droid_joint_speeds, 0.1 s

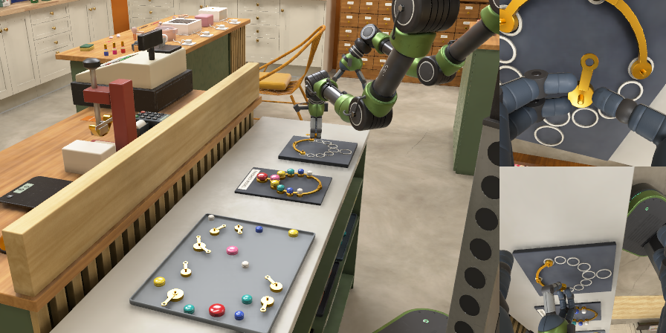R joints 9 37 69 36 -83 146, 700 -231 992, -14 22 -97, -84 -54 0, 126, tips 0 -75 146, 12 74 147, -12 74 147. L joints -19 25 71 17 -62 152, 638 4 876, -3 2 -100, 73 -69 -4, 14, tips 0 16 130, 12 -13 131, -12 -16 131. Torso joints 683. Base. Camera -712 1380 1608, 72 -57 -41, -62 -79 0

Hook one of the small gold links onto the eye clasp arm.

[0.00, 0.00, 0.01, 0.00, 0.00, 0.00, 0.00, 0.000, 0.000, 0.000, 0.000, 0.000, 0.000, 0.000, 0.000, 0.000, -0.15, 0.33, -0.63, -0.04, 0.33, 0.07, 1.00, 0.000, 0.000, 0.000, 0.000, 0.000, 0.000, 0.000, 0.000, 0.000, 0.000, 0.000, 0.000, 0.00]
